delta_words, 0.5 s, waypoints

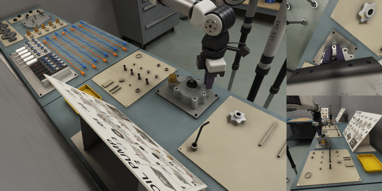R 172 460 486, 0 100 0, 2 0 -100, 14. Base. Camera 527, -9 71 70, 99 13 0

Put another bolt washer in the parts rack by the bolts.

R left 43 up 21 away 43 tipaway 0 close 2 B499500500
